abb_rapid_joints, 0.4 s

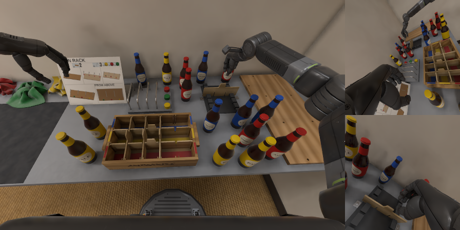R joints 85 35 -84 55 71 -52 22, 696 -291 985, 4 0 -100, 100 5 4, 13, tips 15 33 125, 21 61 126, 4 61 126, -12 62 122, -28 64 109. L joints 94 77 -72 91 118 -78 -39, 443 380 1144, 5 -7 -100, -57 82 -9, 40, tips 15 -19 125, 21 -74 125, 4 -74 126, -13 -75 122, -28 -76 110. Torso joints 331. Base. Head 0 52. Camera 76 1 1415, 61 0 -79, 0 -100 0
T_ROB_R: MoveAbsJ [84.9,35.2,-84.1,55.4,70.8,-52.1,21.6], vmax, fine, tool0;
T_ROB_R: g_MoveTo 13.3;
T_ROB_R: Set_thumb [15.4,32.7,124.6];
T_ROB_R: Set_index [21.4,61.1,125.7];
T_ROB_R: Set_middle [4.4,60.9,125.5];
T_ROB_R: Set_ring [-12.3,61.6,121.8];
T_ROB_R: Set_little [-27.7,63.8,109.3];
T_ROB_L: MoveAbsJ [94.1,77.2,-72.3,91.1,117.9,-78.0,-38.8], vmax, fine, tool0;
T_ROB_L: g_MoveTo 40.0;
T_ROB_L: Set_thumb [15.2,-19.2,124.5];
T_ROB_L: Set_index [21.2,-74.4,125.5];
T_ROB_L: Set_middle [4.0,-74.0,125.6];
T_ROB_L: Set_ring [-12.6,-74.5,121.6];
T_ROB_L: Set_little [-27.8,-76.2,109.5];
Set_torso [330.8];
Set_base [0.0,0.0,0.0];
Set_head [0.0,51.5];

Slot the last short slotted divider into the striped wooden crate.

T_ROB_R: MoveAbsJ [79.4,34.1,-84.0,53.4,68.3,-46.6,22.3], vmax, fine, tool0;
T_ROB_R: Set_thumb [15.2,31.9,124.6];
T_ROB_R: Set_middle [4.4,60.8,125.5];
T_ROB_R: Set_ring [-12.4,62.4,121.8];
T_ROB_R: Set_little [-27.7,63.9,109.3];
T_ROB_L: MoveAbsJ [94.1,77.1,-72.3,91.1,117.9,-78.0,-38.8], vmax, fine, tool0;
T_ROB_L: g_MoveTo 40.2;
T_ROB_L: Set_thumb [15.5,-19.6,124.5];
T_ROB_L: Set_middle [4.0,-74.0,125.5];
T_ROB_L: Set_ring [-12.6,-74.6,121.6];
T_ROB_L: Set_little [-27.8,-75.6,109.5];
Set_head [-0.1,51.6];
